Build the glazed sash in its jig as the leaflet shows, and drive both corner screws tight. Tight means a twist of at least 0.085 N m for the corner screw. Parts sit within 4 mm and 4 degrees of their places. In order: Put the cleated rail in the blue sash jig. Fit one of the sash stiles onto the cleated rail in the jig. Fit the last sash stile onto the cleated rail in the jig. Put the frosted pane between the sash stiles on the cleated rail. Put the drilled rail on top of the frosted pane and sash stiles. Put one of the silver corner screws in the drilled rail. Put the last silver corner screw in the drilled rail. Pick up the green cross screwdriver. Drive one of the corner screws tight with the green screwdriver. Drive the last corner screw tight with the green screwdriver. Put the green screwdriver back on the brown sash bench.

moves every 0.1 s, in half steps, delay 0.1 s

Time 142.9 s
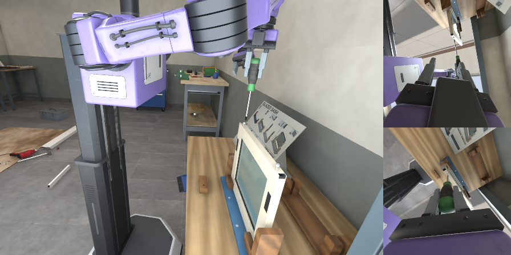C521 R550514403499600501593501463030e510487335 L555516465478552417584467457055e492475548

hold
hold
R497508503
R496516507
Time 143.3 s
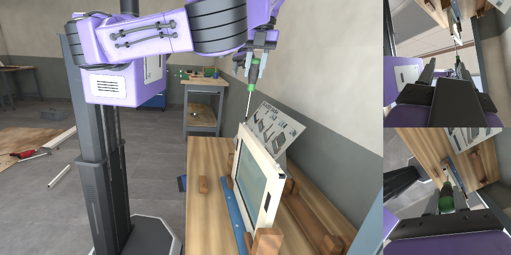C521 R550514403499600501595501467030e510487335 L555516465478552417584467457055e492475548

R494522507
R495522505500508500500
R498516500500548500500
R499510498500592500500
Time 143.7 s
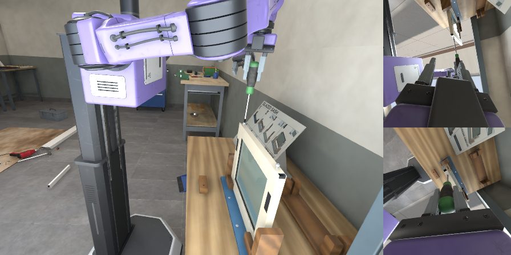C521 R549516404499600501594501466030e510489335 L555516466478552417584467457055e492475548

R501510496500630500500e485458486
R503510497500652500500e482452488
R505508497501660502500e480448489
R505508497501664502500e479444493
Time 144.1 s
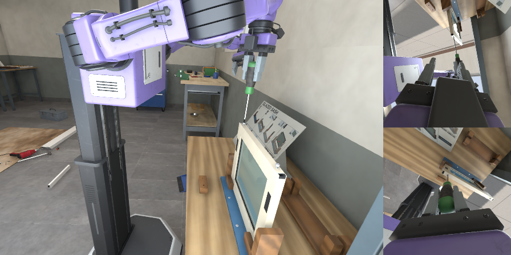C521 R549516403501600501558501418030e508483333 L554516466478552417584467457055e492475548

R502506499500664502500e478440497
R500506498500664500500
R500508500500664500500
R500508500500664500500e474438506
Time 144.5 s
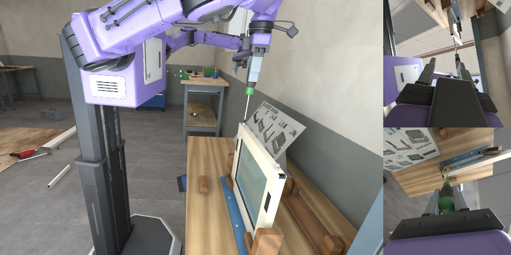C521 R549517403501600501479501402030e505474332 L555516465478552417584467457055e492475548

R502508500500666502500e474440512
R502508499500666502500e475442517
R504508499500666502500e474440521
R502508499500664500500e472438524
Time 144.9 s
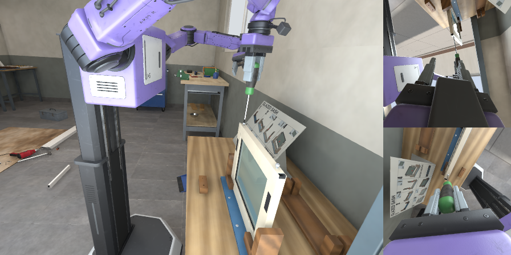C521 R548517403502600500413501450030e501465334 L555516465478552417584467457055e492475548

R502506500500664500500e470438530
R500506500500664500500
R502506500502664500500
R502506500502666500500e466440545
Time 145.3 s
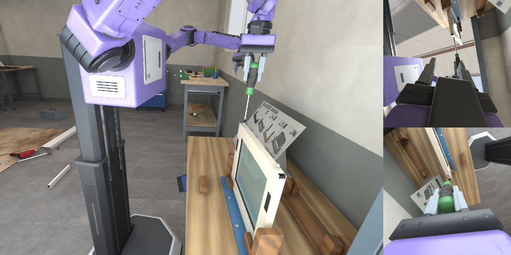C521 R548517404501600499405502530030e497456338 L554516465478552417584467457055e492475548

R502506500502666500500
R502506500500666500500e467448552
R502506500500664500500
R502506500500664500500
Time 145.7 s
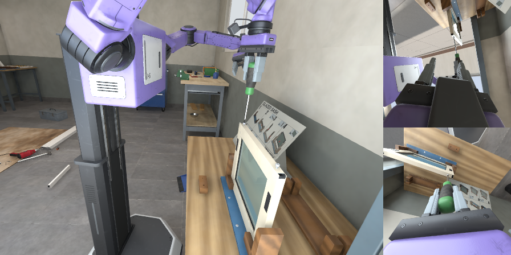C521 R548517404500600498459502591030e491447345 L555516465478552417584467457055e492475548

R502506499500664500500e464456563
R500504498500656500500
hold
R502500499500550498500
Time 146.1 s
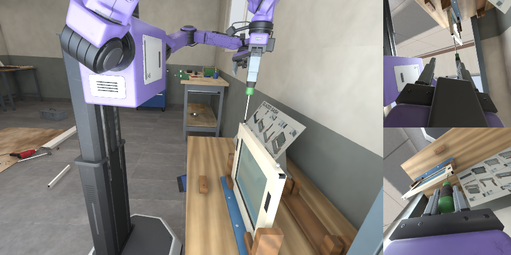C521 R549517404499600499537502593030e486440354 L555516466478552417584467457055e492475548

R502490499500496498500
R500482498500460500500
R500480498500420500500e513516462
R498486500500386500500e525528448
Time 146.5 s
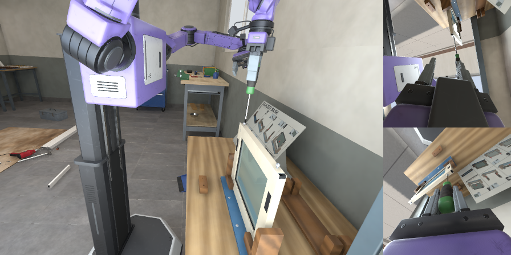C521 R549516404499600499540501591030e485438356 L555516466478552417584467457055e492475548

R498492500500358500500e534540438
R500498500500346500500e538548437
R502498499500340500500
R502500500500338500500
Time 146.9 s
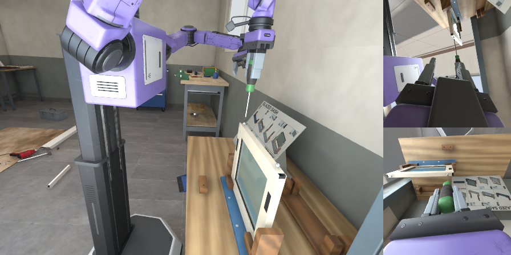C521 R548514404500600499473501596030e489443348 L555516466478552417584467457055e492475548

R500500500500336500500e537558449
R500500500500336500500
R500500500500336500500
R500500500500338500500e534566461
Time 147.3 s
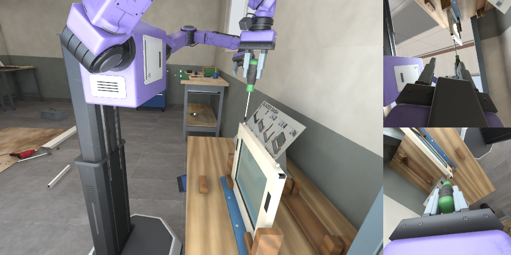C521 R548514404501600499410501544030e494451340 L555516466478552417584467457055e492475548

R500500500500338500500
R500500500500336500500
R500500500500336500500e532566479
R500500500500336500500
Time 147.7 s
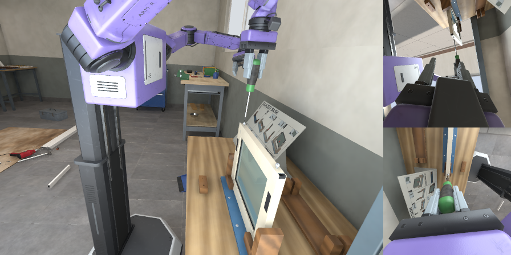C521 R548514403501600500407501464030e499460335 L555516465478552417584467457055e492475548

R500500500500336500500e530568487
R498500500500336500500
R498500500500336500500e526568494
R498500500500336500500
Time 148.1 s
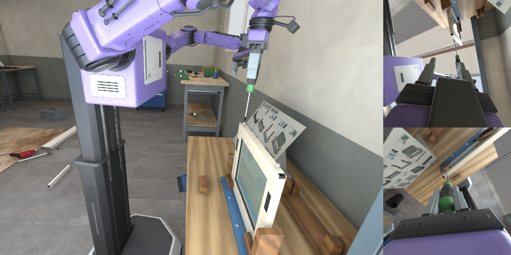C521 R549514403501600501465501406030e503470333 L555516465478552417584467457055e492475548

R498500500500338500500
R500500500500338500500e523564506
R500500500500336500500
R500500500500344500500
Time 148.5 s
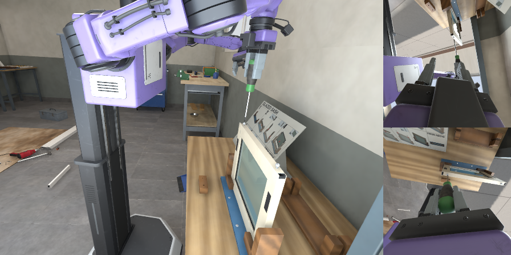C521 R549514403500600501546501411030e507479333 L555516465478552417584467457055e492475548

R500500498500382500500e516546512
hold
R498500500
R500500500500488500500
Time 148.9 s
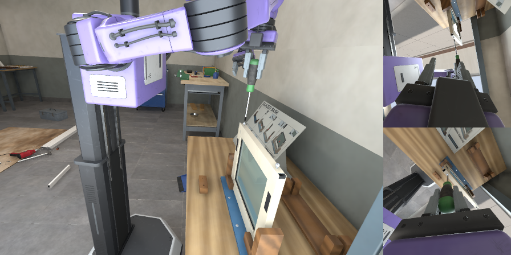C521 R549515403500600501588501452030e509487335 L555516465478552417584467457055e492475548

hold
hold
hold
R498504501500486500500
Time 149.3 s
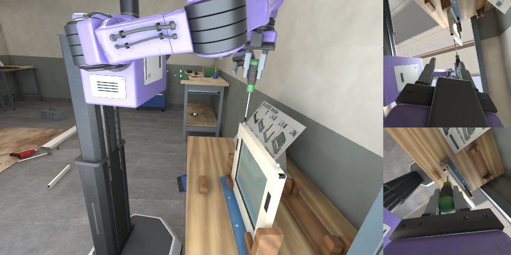C521 R549515404500600501589501455030e510488335 L555516465478552417584467457055e492475548

R497510503500474500500
R497516503500472500500
R500520502500488500500
R500516500500536500500
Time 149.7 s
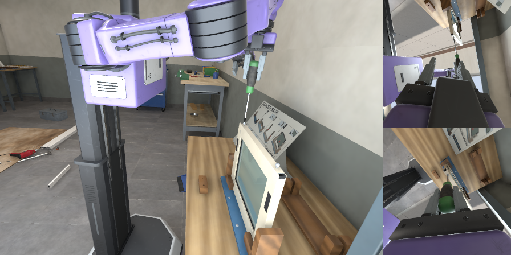C521 R549516404499600501594501465030e510489335 L555516465478552417584467457055e492475548

R500510500500588500500e492478490
R500506498500630500500e487460487
R500506498500652500500
R502506499502660500500
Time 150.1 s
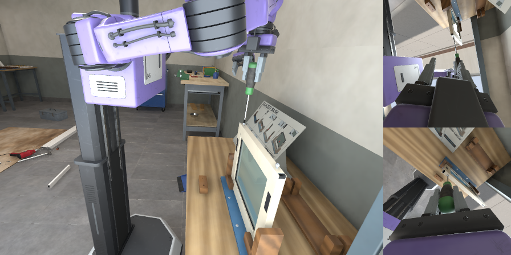C521 R549517404500600501573501431030e509487334 L555516465478552417584467457055e492475548

R502506499502664500500e480438491
R502506499502664500500
R502506499500664502500e480442499
R502506500500664502500
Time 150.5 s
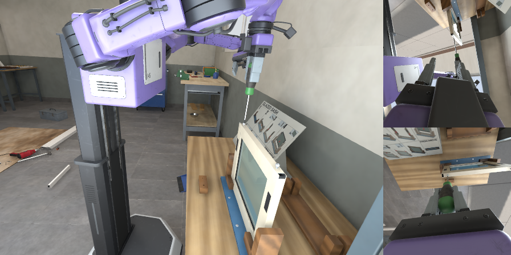C521 R549517403501600501499501400030e506478332 L555516465478552417584467457055e492475548

R502506500500666502500e478442507
R502506500500666500500
R500508500500666500500
R500508500500666500500e473440516
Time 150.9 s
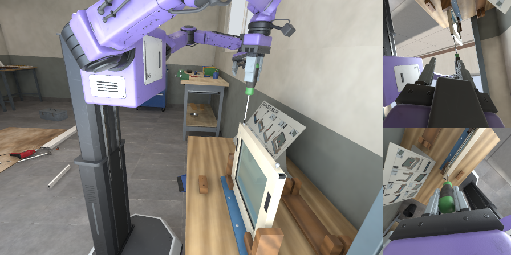C521 R548517404502600500426501433030e503469333 L555516466478552417584467457055e492475548

R500508498502666500500e474440521
R502508499502666500500e473442524
R502506499502664500500e472440530
R502506500500664502500
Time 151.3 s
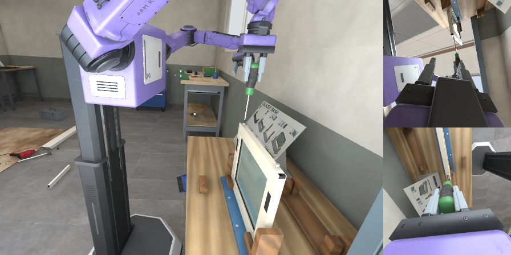C521 R548517404501600499401502510030e499460336 L555515465478552417584467457055e492475548

R502506500500664500500e469442542
R502506500500666500500
R502506499500666500500
R500506498502666500500e465448551
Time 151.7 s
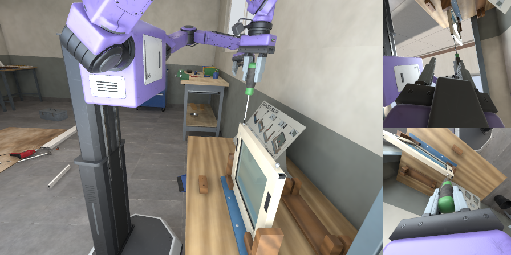C521 R548517404500600498440502580030e494451342 L555516465478552417584467457055e492475548

R502506499502666500500
R500506498502666500500e466456556
R500506498500656500500
R502504499
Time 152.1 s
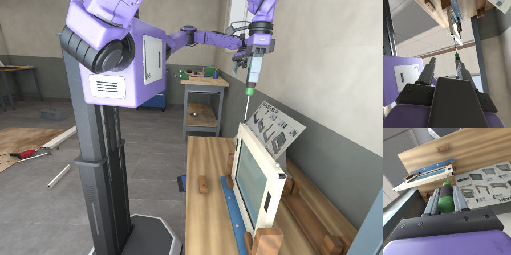C521 R549517404499600499519501598030e489443350 L555516465478552417584467457055e492475548

R502500499500550500500
R505492497500498500500
R503484497500462500500
R503482497500422498500e515518463
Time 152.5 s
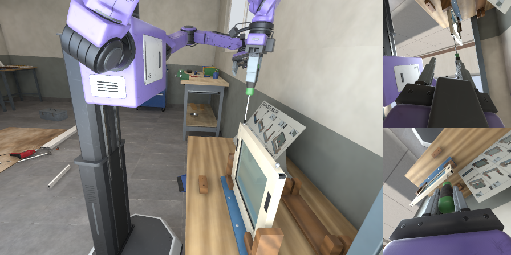C521 R549517404498600499547501588030e486440355 L555516466478552417584467457055e492475548

R499486498500386498500e524530450
R498492500500358500500e533542442
R500498500500344500500e536550443
R500500500500340500500
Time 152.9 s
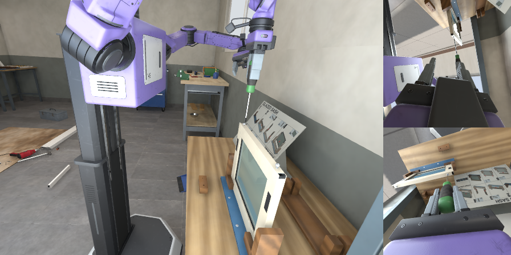C521 R549515404499600499493501600030e489443349 L555516466478552417584467457055e492475548

R502500500500338500500e537556449
R500500500500338500500
R498498500500336500500e535562457
R498498500500336500500
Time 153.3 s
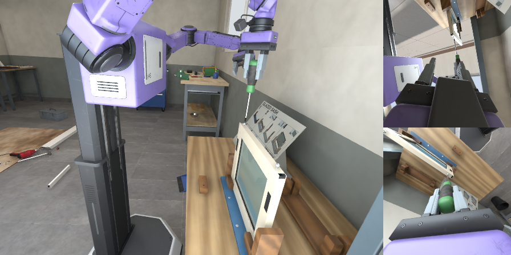C521 R549515404500600499422501562030e494451341 L555516465478552417584467457055e492475548

R498500500500336500500e533566465
R500500500500336500500
R500500500500338500500e531568475
R500500500500338500500
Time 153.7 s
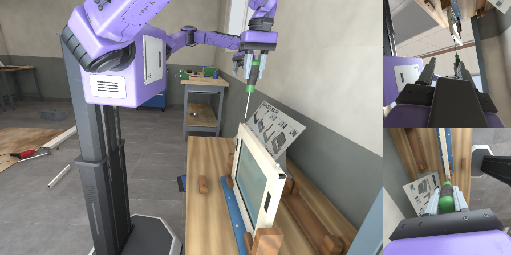C521 R548515403501600499401501484030e499460336 L555516465478552417584467457055e492475548

R500498500500338500500
R500500500500336500500e528568488
R498500500500336500500
R498500500502336500500
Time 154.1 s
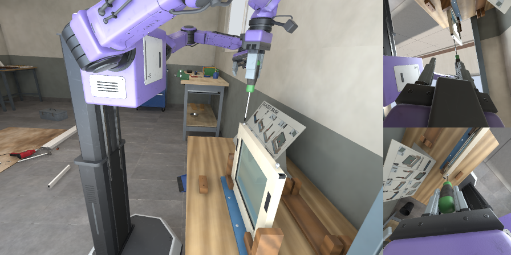C521 R549515403501600500446501416030e503469333 L555516465478552417584467457055e492475548

R500500498502336500500e525568500
R500500498500336500500
R500500498500336500500
R500500500500336500500e521564513
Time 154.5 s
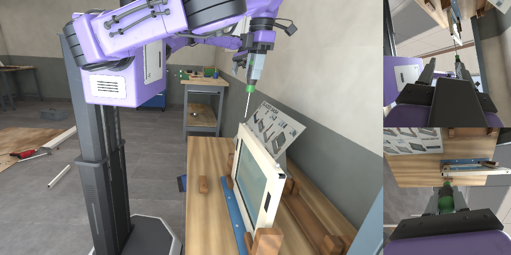C521 R549515403500600501526501404030e507479333 L555516465478552417584467457055e492475548

R500500500500344500500
R502500500500382500500
hold
R500500500500468500500
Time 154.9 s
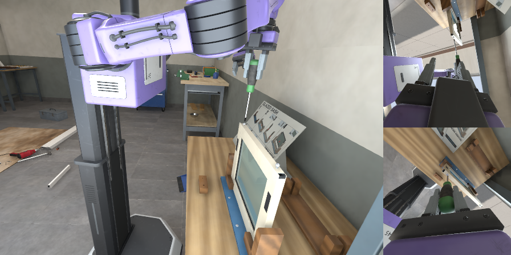C521 R549515403499600501585501447030e510488335 L555516465478552417584467457055e492475548

hold
R498500500
hold
R500500500500498500500
R500504502500486500500
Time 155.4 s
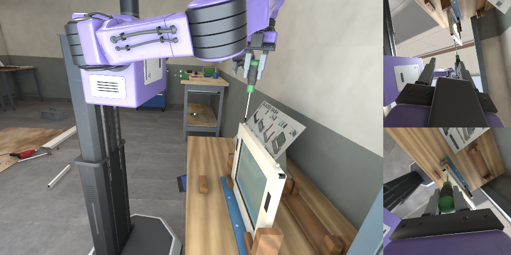C521 R549515403499600501589501455030e510489335 L555516465478552417584467457055e492475548

R497510503500472500500e501502502
R497516503500472500500
R498520501500488500500
R498516500500538500500
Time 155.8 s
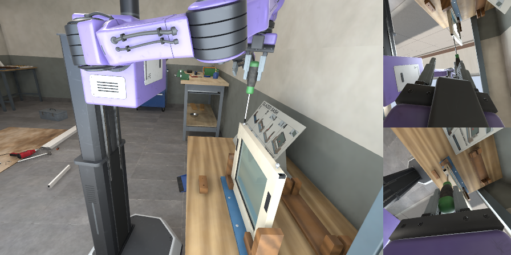C521 R549516404499600501594501465030e510490335 L555516465478552417584467457055e492475548

R499510498500588500500
R500508498500630500500e485458484
R502506499500652500500e483450486
R502506499500660500500
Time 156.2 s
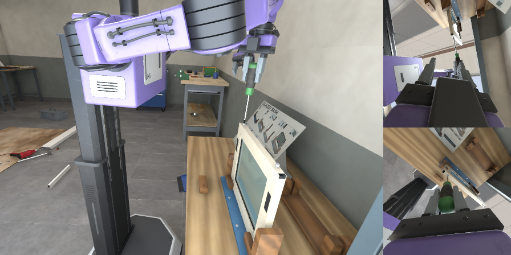C521 R549517404500600501573501431030e509486334 L555516465478552417584467457055e492475548

R502506499500664500500
R502506500500664500500e479440495
R500508500500664500500
R500508500500664500500
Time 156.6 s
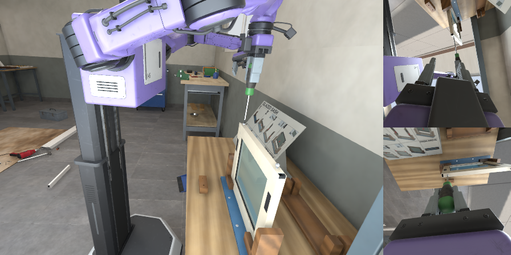C521 R549517403501600501499501400030e506478332 L555516465478552417584467457055e492475548

R502506500500664500500e478440507
R502506500500666500500
R504506501501666502500
R502506499502666500500e474440521
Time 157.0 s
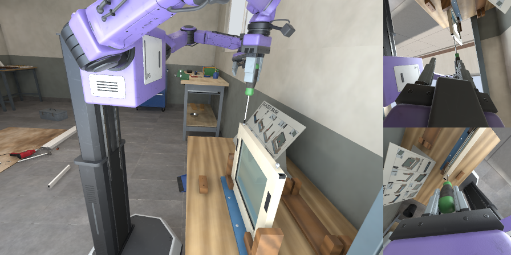C521 R548517403502600499426501433030e503468333 L555516465478552417584467457055e492475548

R502506499502664500500
R502506499500664500500e473442526
R500506500500664500500
R502506500500666502500e470440538
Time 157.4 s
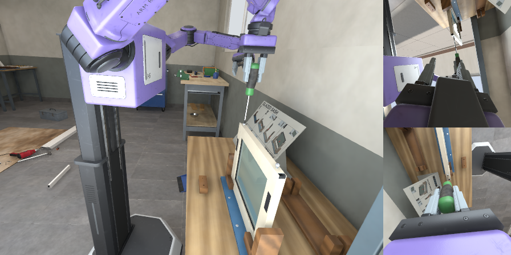C521 R548517404501600499400501510030e498459336 L555516465478552417584467457055e492475548

R502506500500666500500
R502506499500666500500e468446546
R502506499500666500500
R500506498500666500500
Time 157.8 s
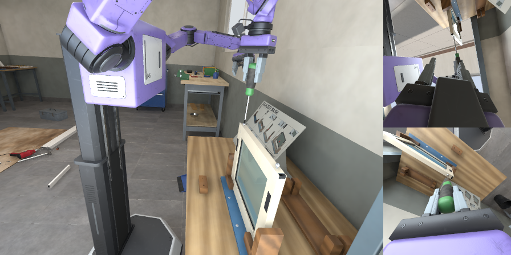C521 R548517404500600498440501580030e494450342 L555516465478552417584467457055e492475548

R500506500500666500500e464450555
R498506500500664500500
R500506500500656500500
R500504498
